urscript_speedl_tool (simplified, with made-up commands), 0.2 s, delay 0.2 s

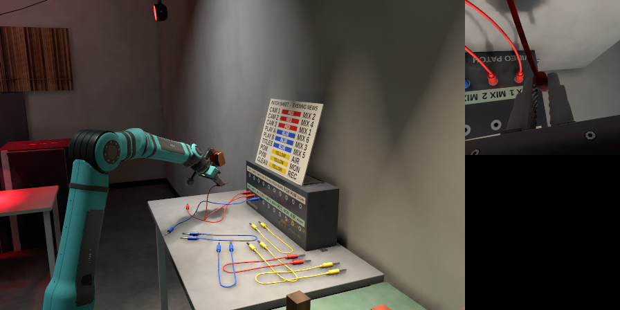R -65 473 1655, 53 69 49, -68 0 74, 14. Camera 604, 0 20 98, 100 1 0

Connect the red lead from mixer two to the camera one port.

speedl(in_tool([-0.083, -0.015, 0.069, 0.28, 0.00, 0.27]), a=5)
rq_move(255)
